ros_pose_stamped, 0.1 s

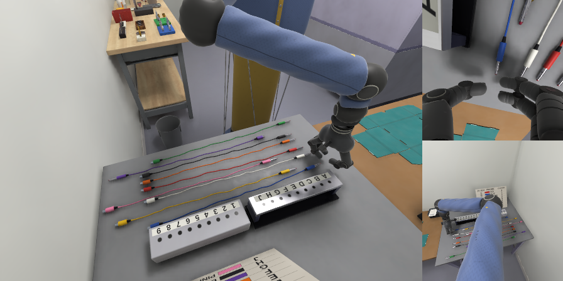R 630 288 35, -10 14 -98, -76 -65 -1, 21, tips 0 -22 158, 15 21 160, -15 21 160. Base. Camera 1154 -40 652, -66 -17 -73, -19 98 -5
pose: {position: {x: 0.6296, y: 0.2881, z: 0.0347}, orientation: {x: -0.906, y: 0.414, z: 0.078, w: 0.044}}
gripper: {position: 0.0213}
thumb: {thumb_x: 0.0000, thumb_y: -0.0223, thumb_z: 0.1580}
index: {index_x: 0.0152, index_y: 0.0214, index_z: 0.1599}
middle: {middle_x: -0.0152, middle_y: 0.0214, middle_z: 0.1599}
base: {forward: 0.0000, left: 0.0000, turn_left: 0.000}

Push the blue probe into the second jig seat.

pose: {position: {x: 0.6328, y: 0.2818, z: 0.0377}, orientation: {x: -0.887, y: 0.454, z: 0.078, w: 0.041}}
gripper: {position: 0.0218}
thumb: {thumb_x: 0.0000, thumb_y: -0.0222, thumb_z: 0.1580}
index: {index_x: 0.0152, index_y: 0.0217, index_z: 0.1600}
middle: {middle_x: -0.0152, middle_y: 0.0217, middle_z: 0.1600}
base: {forward: 0.0002, left: 0.0000, turn_left: 0.000}
